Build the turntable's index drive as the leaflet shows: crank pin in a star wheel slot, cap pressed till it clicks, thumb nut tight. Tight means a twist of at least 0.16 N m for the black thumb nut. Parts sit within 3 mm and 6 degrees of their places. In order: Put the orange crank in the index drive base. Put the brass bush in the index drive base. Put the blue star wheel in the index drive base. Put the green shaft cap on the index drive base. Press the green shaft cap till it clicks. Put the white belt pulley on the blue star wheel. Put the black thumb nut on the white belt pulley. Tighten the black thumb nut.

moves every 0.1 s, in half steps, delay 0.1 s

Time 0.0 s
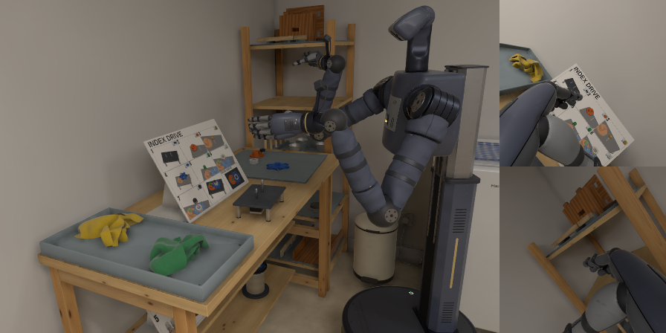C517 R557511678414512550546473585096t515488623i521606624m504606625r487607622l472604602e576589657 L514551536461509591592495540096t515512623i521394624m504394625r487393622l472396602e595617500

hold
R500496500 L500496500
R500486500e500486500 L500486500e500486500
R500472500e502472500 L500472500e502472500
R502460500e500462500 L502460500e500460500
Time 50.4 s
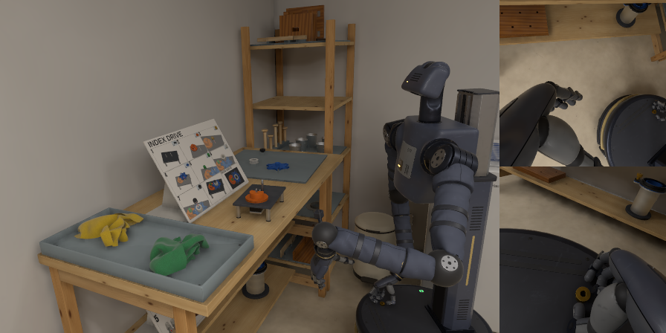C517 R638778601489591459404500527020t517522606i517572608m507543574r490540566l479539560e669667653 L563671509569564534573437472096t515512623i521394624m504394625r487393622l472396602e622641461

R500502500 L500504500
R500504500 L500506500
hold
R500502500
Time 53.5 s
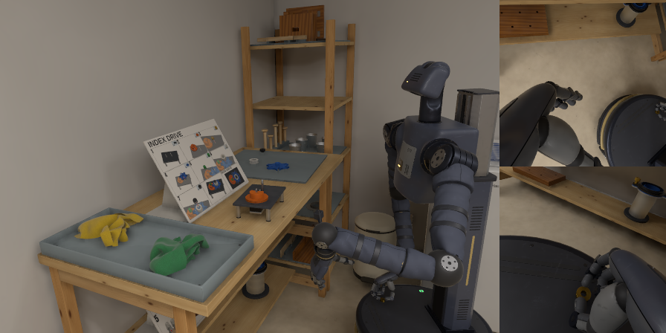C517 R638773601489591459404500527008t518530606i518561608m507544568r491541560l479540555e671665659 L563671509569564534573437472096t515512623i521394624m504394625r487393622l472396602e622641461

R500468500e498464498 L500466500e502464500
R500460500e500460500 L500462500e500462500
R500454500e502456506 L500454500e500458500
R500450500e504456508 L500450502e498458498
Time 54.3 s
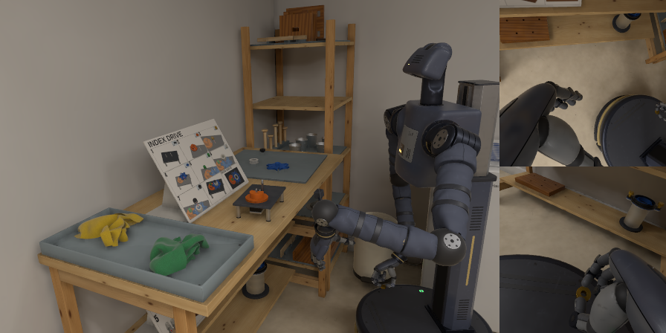C517 R638755601489591459404500527008t518530606i518561608m507544568r491541560l479540555e671648660 L563653509569564534573437472096t515512623i521394624m504394625r487393622l472396602e622624460

R500462500e500460498 L500462500e500460500
R500462500e500460500 L500460500e500460500
R500462500e500460500 L500462500e500462500
R500462500e498460500 L500462500e500462500
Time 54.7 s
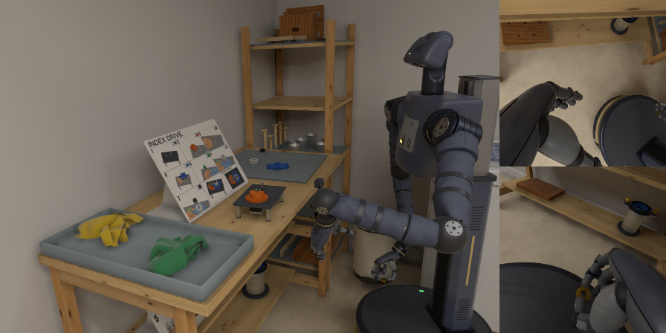C517 R638747601489591459404500527008t518530606i518561608m507544568r491541560l479540555e671640660 L563644509569564534573437472096t515512623i521394624m504394625r487393622l472396602e622616460

R500460500e500460502 L500460500e500460500
R500460500e500460502 L500460500e500460500
R500460500e500460500 L500460500e500462500
R500462500e500460500 L502462500e502462500
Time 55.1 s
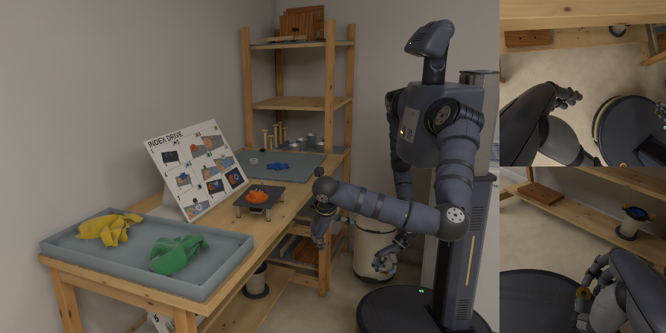C517 R638738601489591459404500527008t518530606i518561608m507544568r491541560l479540555e671631660 L563635509569564534573437472096t515512623i521394624m504394625r487393622l472396602e622607460

R500462500e500460500 L500462500e502462500
R500462500e500460498 L500462500e500462500
R500460500e500458500 L500460500e500460500
R500460500e500460500 L500460500e500460500
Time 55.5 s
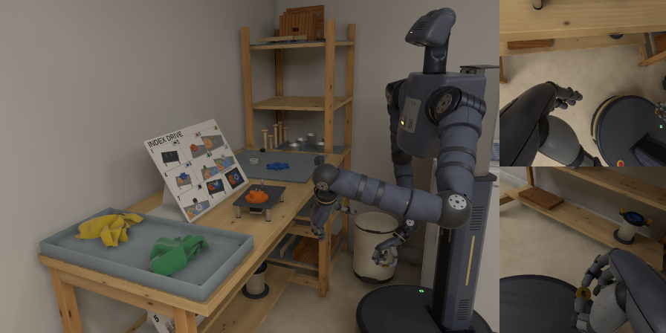C517 R637729601489591459404500527008t518530606i518561608m507544568r491541560l479540555e671622660 L563627509569564534573437472096t515512623i521394624m504394625r487393622l472396602e622598460

R500462500e500460500 L500462500e500460500
R500462500e500460500 L500460500e500460500
R500458500e500460502 L500458500e500460500
R500458500e500458502 L500458500e500460500
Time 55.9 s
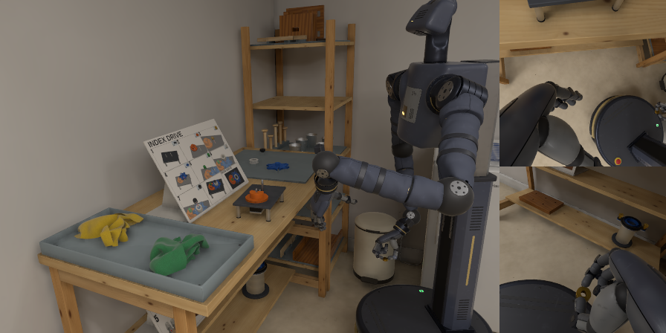C517 R638721601489591459404500527008t518530606i518561608m507544568r491541560l479540555e671613660 L563618509569564534573437472096t515512623i521394624m504394625r487393622l472396602e622590460

R502460500e500460500 L500460500e500460500
R502462500e500460498 L500464500e500462500
R500462500e500460500 L500462500e500460500
R498462500e498460500 L500462502e500460500
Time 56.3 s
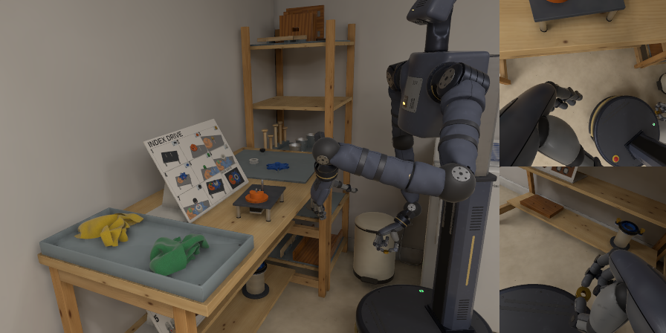C517 R638712601489591459404500527008t518530606i518561608m507544568r491541560l479540555e671605660 L563609509569564534573437472096t515512623i521394624m504394625r487393622l472396602e622581460

R500460500e498460500 L500460500e500460500
R500458500e500458502 L500458500e500460500
R500460500e500460500 L500460500e500460500
R500466500e498462496 L500466500e502462502
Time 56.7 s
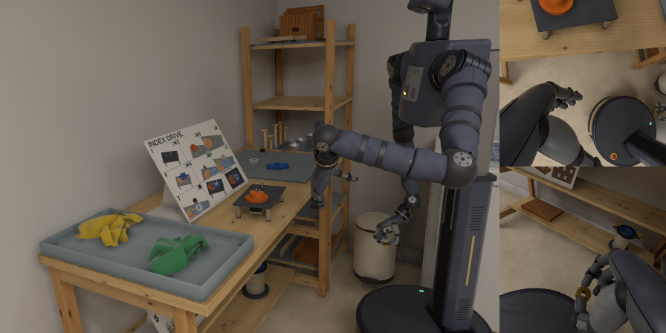C517 R638703601489591459404500527008t518530606i518561608m507544568r491541560l479540555e671596660 L563601509569564534573437472096t515512623i521394624m504394625r487393622l472396602e622572460

R500474500e496466488 L500474500e504464502
R500482500e498476492 L500482500e502476502
R500490500e500488498 L500490500e502488500
hold
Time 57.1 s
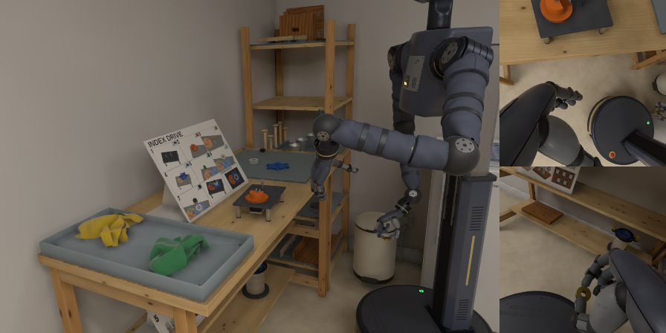C517 R638697601489591459404500527008t518530606i518561608m507544568r491541560l479540555e670589658 L563595509569564534573437472096t515512623i521394624m504394625r487393622l472396602e622565461

hold
hold
hold
R486474498
R472448498
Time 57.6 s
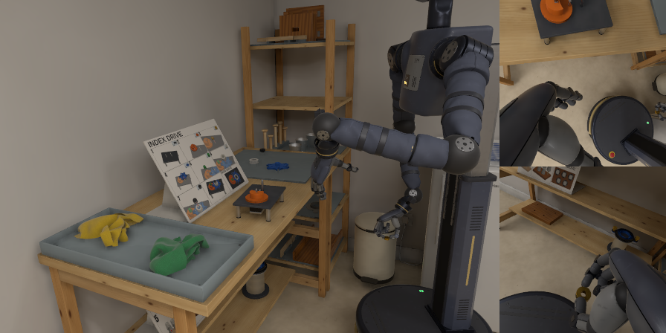C517 R638697601489591459404500527008t518530606i518561608m507544568r491541560l479540555e670588658 L563594509569564534573437472096t515512623i521394624m504394625r487393622l472396602e622564461

R460430496500502500500
R454420494500504500500
R450414492500506500500e496478544
R448412491500508500500t499501500r499500500e490482536
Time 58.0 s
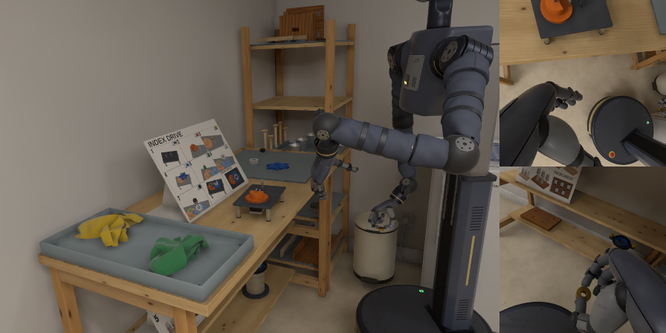C517 R630682600488591460404500529008t518530606i518561608m507544568r491541560l479540555e672584668 L563594509569564534573437472096t515512623i521394624m504394625r487393622l472396602e622564461

R446412487500510500500i500496499e492486526
R444412487498510502500t500502499m500500499r500501499l500501499e490490518
R444414485498512502500t500503498i500496498m500500498e488496510
R442416485500512500500i501495498m500500497r500501498l500501498e486502502
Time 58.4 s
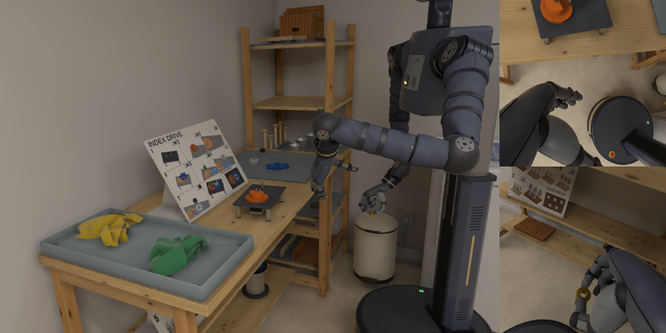C517 R618663597486591460406501535008t517530607i518561608m507544567r490541560l478540554e670580674 L563594509569564534573437472096t515512623i521394624m504394625r487393622l472396602e622564461

R440416483500514500500e484508494
R440416483500514500500t500500499i501497498m500500499e480512486
R438418483500514502500m500500501r500500501l501500501e478518478
R440420481500514502500m500500502l501499502e474522470
